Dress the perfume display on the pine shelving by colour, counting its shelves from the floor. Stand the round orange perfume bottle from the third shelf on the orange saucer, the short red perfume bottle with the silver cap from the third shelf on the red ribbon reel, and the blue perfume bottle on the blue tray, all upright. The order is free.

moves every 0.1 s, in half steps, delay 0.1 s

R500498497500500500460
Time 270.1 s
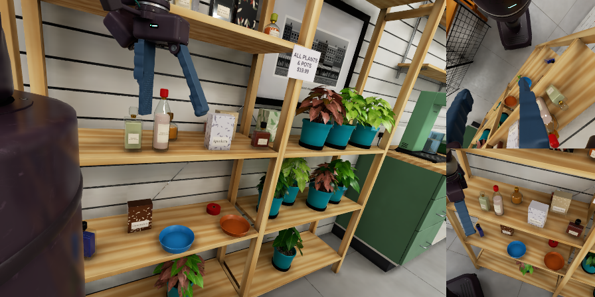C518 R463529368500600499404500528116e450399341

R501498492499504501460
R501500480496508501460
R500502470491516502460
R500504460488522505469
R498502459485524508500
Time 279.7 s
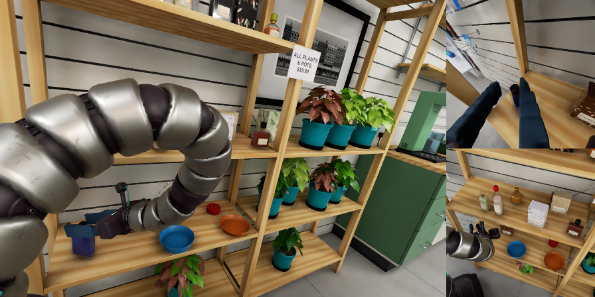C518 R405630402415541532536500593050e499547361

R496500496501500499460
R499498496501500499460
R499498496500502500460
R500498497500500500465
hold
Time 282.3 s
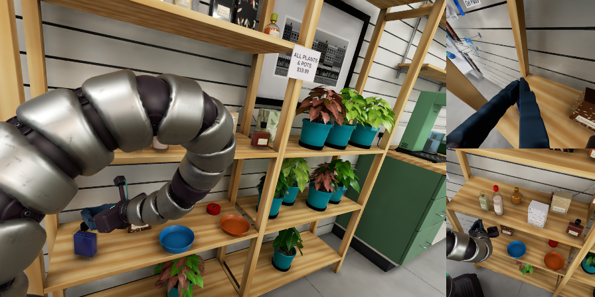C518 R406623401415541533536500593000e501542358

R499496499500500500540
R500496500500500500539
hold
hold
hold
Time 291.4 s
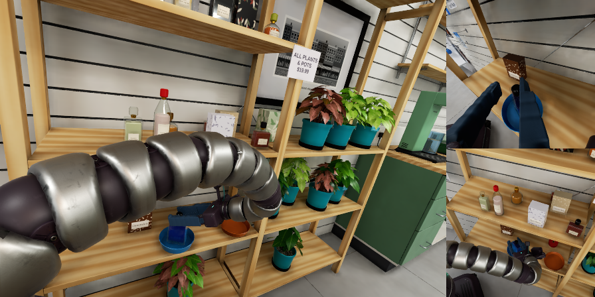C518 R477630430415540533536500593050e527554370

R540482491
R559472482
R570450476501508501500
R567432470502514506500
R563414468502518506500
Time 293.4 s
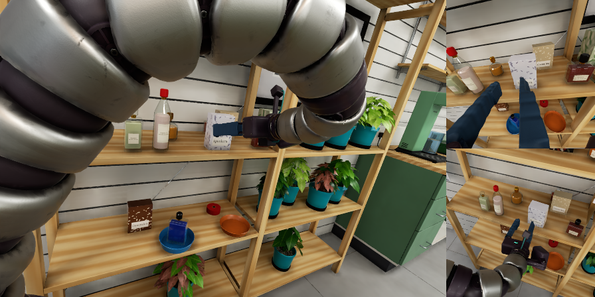C518 R513539423450530581585500552050e522488318

R494410569508528503500
R488422580508532503500
R483438590508534501500
R480454595508534501500
R485470601506536500500
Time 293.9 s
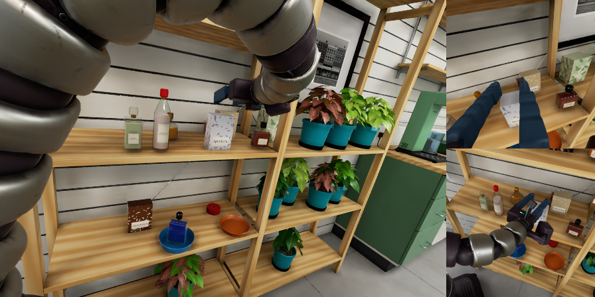C518 R511519445473525593596500528050e508478321

R491482604501538499500
R500494599499540499500
R506502594497542500500
R508506584497544500500
R505508575496544498500
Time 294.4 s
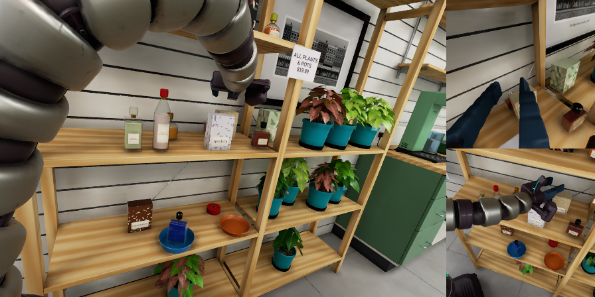C518 R511517472503526597600501496050e494478339

R500510564494542500500
R497510556496540498500
R487508549496540498500
R483506541496542498500
R473508529497542500500
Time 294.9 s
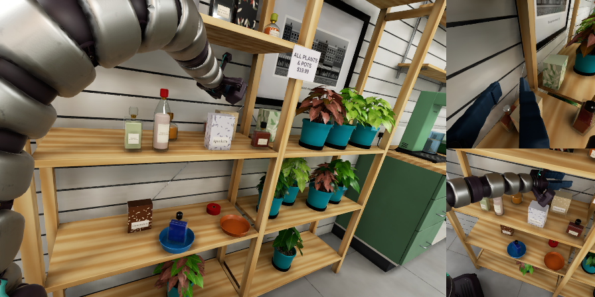C518 R510521487535531588593500463050e477483358

R468514521497544500500
R464516508499542499500
R459518496499542499500
R456526483497542500500
R449526476496542501500
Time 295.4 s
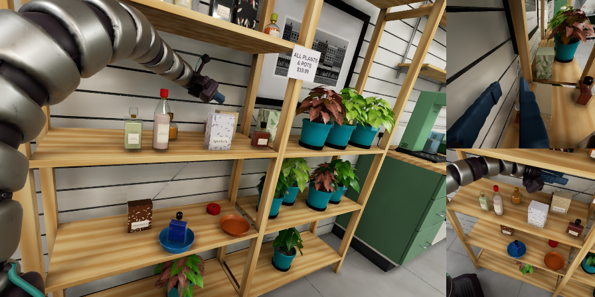C518 R502526490563534570574501433050e450488375

R450534467494540502500
R448534463494538502500
R455532465494532502500
R465528469496524504500
R481516479
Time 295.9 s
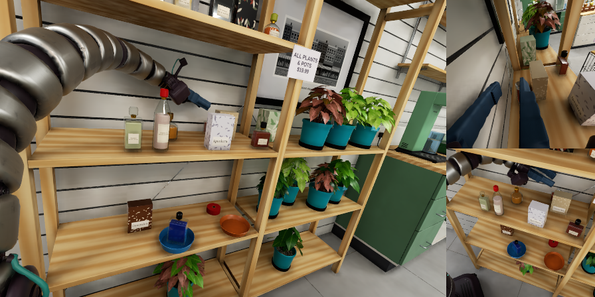C518 R489534482579540546550501414050e425498386

R492506491499506499500
hold
hold
hold
hold
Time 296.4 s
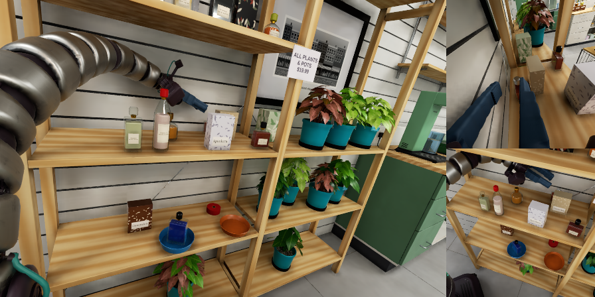C518 R487536481581541543547500412050e420502388

R503496495
R506496495
hold
hold
R502496496
hold
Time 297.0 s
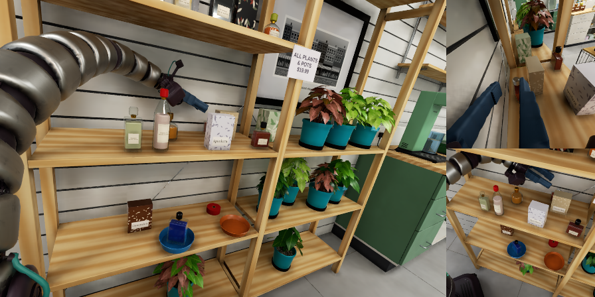C518 R488536481581541543547500412050e421501388

R503498497
R514506504
R528512510
R541518517
R545520521
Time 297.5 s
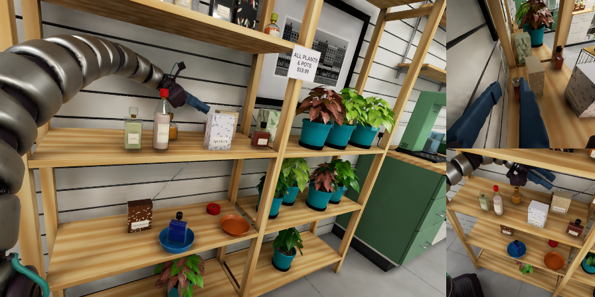C518 R491538482581541542546500411050e422503390

R545518521
R538514519
R526506514
R517504507
R510502502
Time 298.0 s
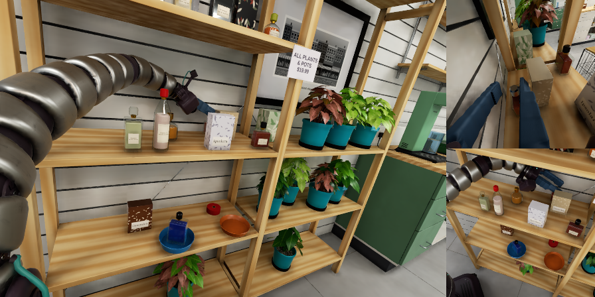C518 R501543487581541542546500411050e428511396

R504498502500500500460
R500496500500500500460
R500498500501500499460
R500496500501500499467
hold
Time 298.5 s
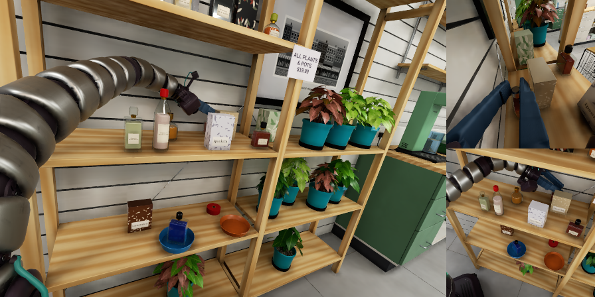C518 R502544489581541542546500411023e428513397

hold
R502494496
R499482496
R498470494
R492464491
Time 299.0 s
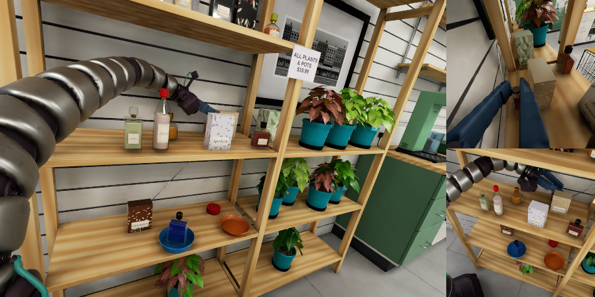C518 R502543489581540542546500411023e428513397

R489470491
R491480492
hold
hold
R497488500500492500500
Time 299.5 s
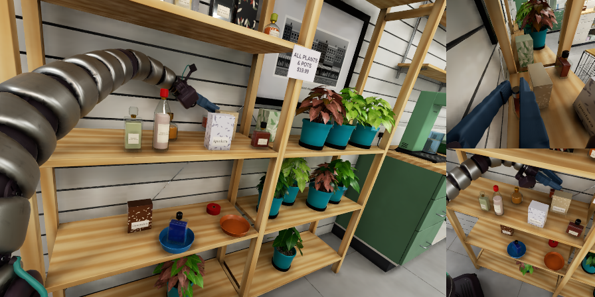C518 R500537487581540542546500411023e427509396

R489484502500484500500
R483480505501476501500
R481480509501468501500
R485478510499462501500
R488476513499460501500
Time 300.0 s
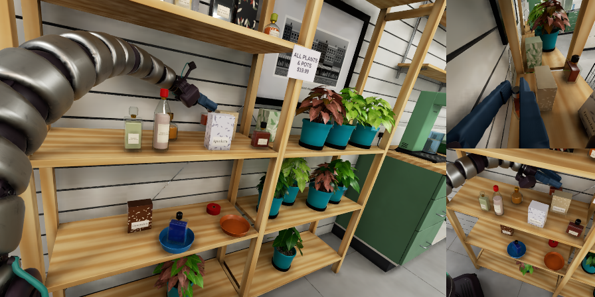C518 R496535490574538555560499420023e433498387

R495478512500460503500
R497478508501460501500
R496476501503460500500
R491476492501460499500
R486478481500460500500e585478439
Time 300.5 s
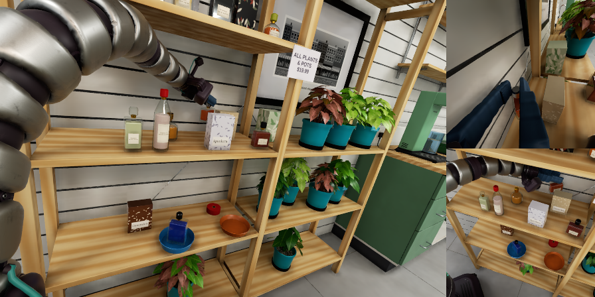C518 R494529493550537578584500446023e451487374

R481478469501460499500
R472480456503458500500
R468482443503460500500
R470482436501464501500
R470484439500468500500
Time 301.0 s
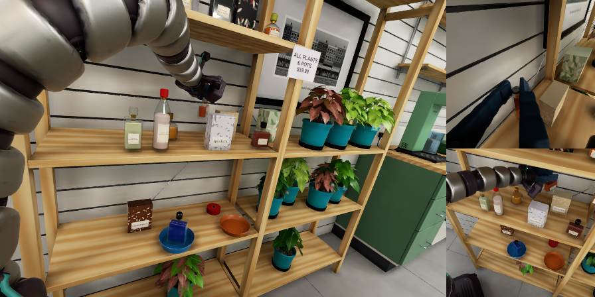C518 R488524485521534592598499478023e473482355

R477488443500474500500
R481494445499480501500e481454463
R480498429496478501500e473452457
R482500410494472500500e481456445
R490500392492470499500e494462433
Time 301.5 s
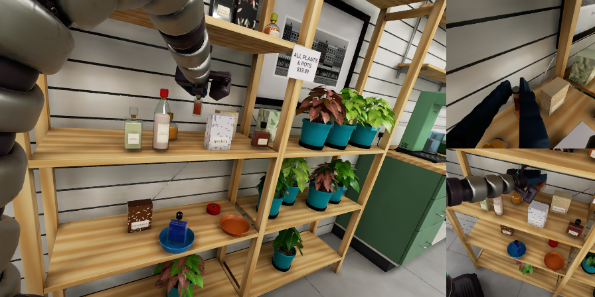C518 R481521467498534594600500503023e476470336

R503498385490470498500e498466435
R514506386490472498500
R523506387492474499500
R535514392492476499500
R544520399493478498500
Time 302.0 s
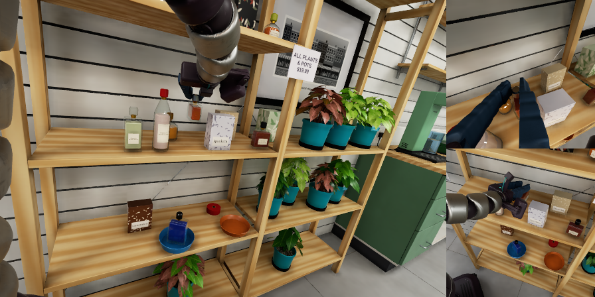C518 R483521440478539590597500524022e479465321

R555528406496482498500
R564538412497486500500
R569550423497490500500
R570558438500492500500e572534482
R571570456500498500500e571542490
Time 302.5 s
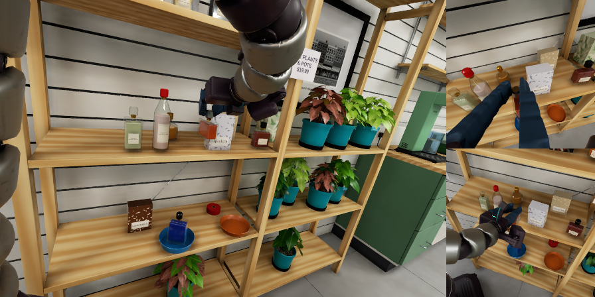C518 R497530416465541584593500538022e495469308

R569580469
R562588488499504499500
R555592505499506499500
R543594521499506499500
R533596532499506499500
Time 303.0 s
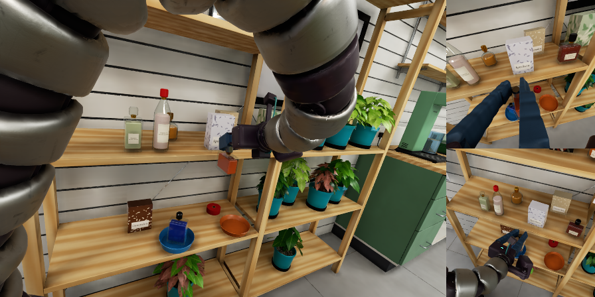C518 R516555411465540585592500538022e519488309

R529594541499506499500
R523592547499506499500
R519590552499506499500
R518592556
R518586559
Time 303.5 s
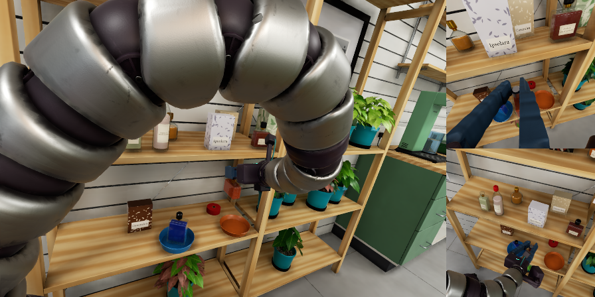C518 R523579423467540585593500536023e529505320

R514588565500506500500
R513584566
R510582569
R507580571500506497500
R504578574e486574581
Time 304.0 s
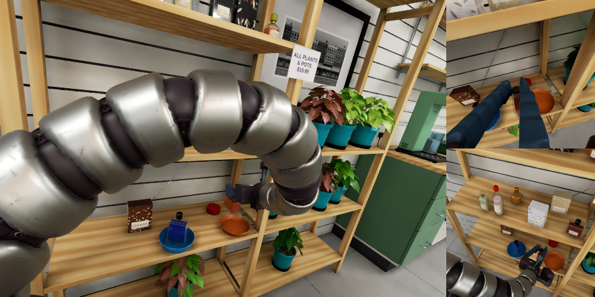C518 R527603440467540585593501536023e533527339

R498572574
R491566572501506499500
R492550560
R489534545
R491516524
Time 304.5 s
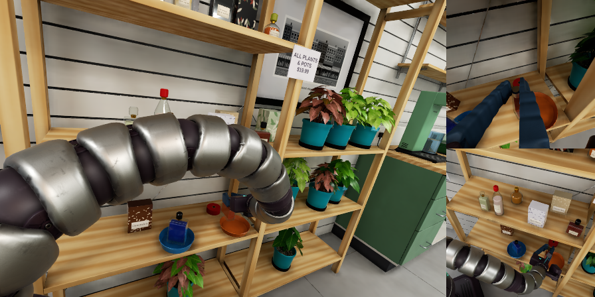C518 R527623459469540586594500534023e529547359

R497498508500504500500
hold
hold
hold
hold
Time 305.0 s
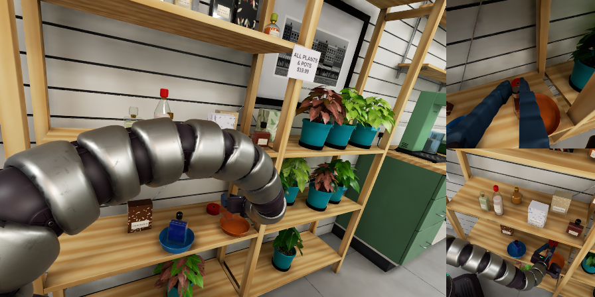C518 R526626462471540587595500532023e527550362

R497494500
R496494501
hold
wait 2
R489496518
R481498538
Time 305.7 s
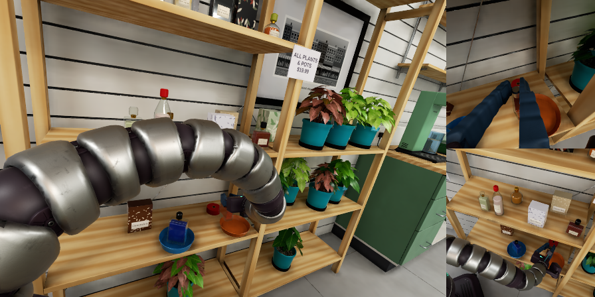C518 R526626464470540587595500532022e526550364

R471502561
R464504574
R458510585
R462512584
R467518569
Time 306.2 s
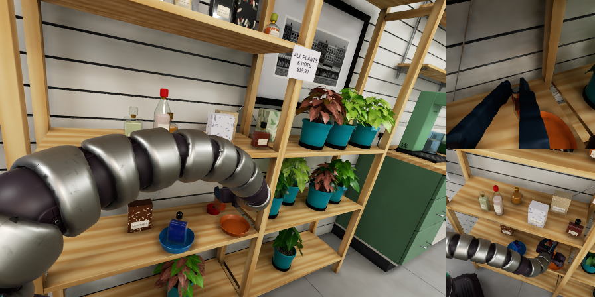C518 R518628482469541586594500534023e519555375

R477524547
R484522530
R492518515
R497512503
R499504499500500500527
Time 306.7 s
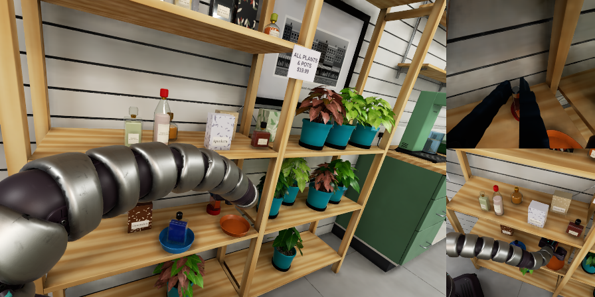C518 R514634492471540587595500532023e512565384

hold
hold
R499496499
hold
hold
R505494493
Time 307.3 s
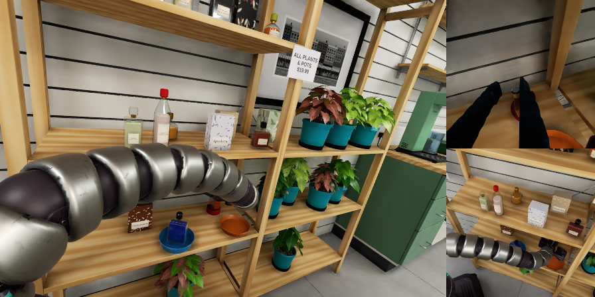C518 R514635492470540587595500532050e512566384

R513492481
R521484460
R525474438
R524462418499496499500
R520450408497492500500
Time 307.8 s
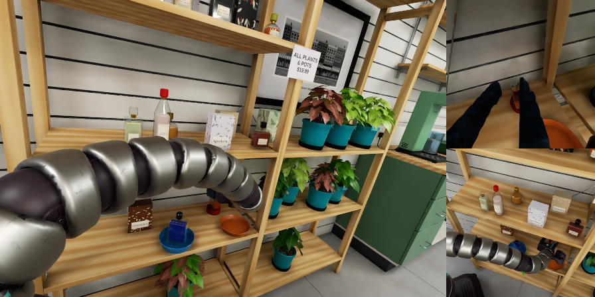C518 R518632484471540587595500531050e515561379

R512442404497486500500
R506434407497482500500
R499430408496480501500
R496426410494480500500
R493422410494480500500
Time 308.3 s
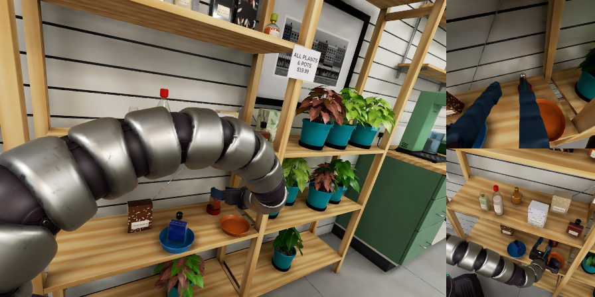C518 R521616459464541584592499539050e527540359

R491422412493478498500
R492422416493478498500
R490420416493478498500
R487420416493480498500
R487416418492480497500
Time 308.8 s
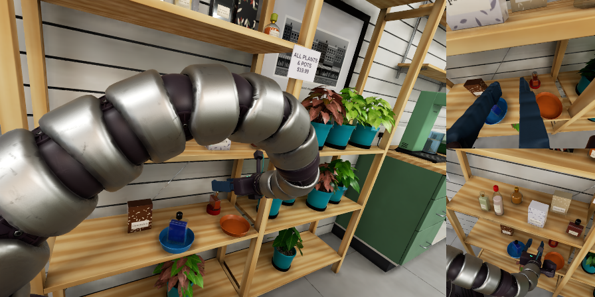C518 R518595436453546576585499553050e531518341

R483414424492478497500
R477410432493478498500e483424478
R468404446495480497500e472424490
R454402463493478498500
R444400488495478497500
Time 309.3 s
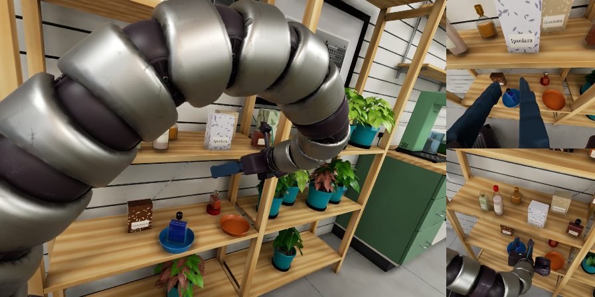C518 R513572418445552565576499565050e526496331

R437406505495478497500
R432408517495480497500
R428410524496482496500
R427414532497482497500
R427420541497482497500
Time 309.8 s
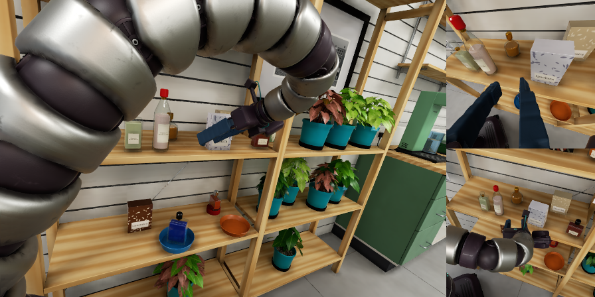C518 R497547419438559552564499577050e513479336

R431428555497480497500
R436442567499482499500
R443466572500484500500
R453488571503486503500
R461500561503490503500
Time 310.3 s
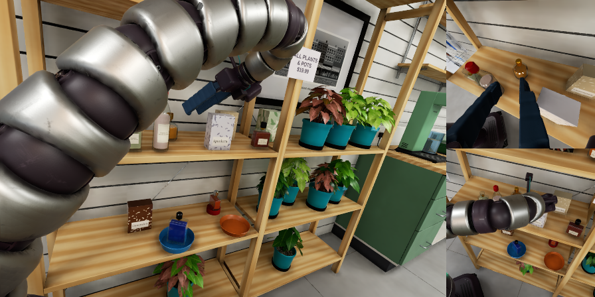C518 R481531434433564538550500587050e507480353

R464508553503492503500
R468510536
R482504519
R493498504503500503500
hold
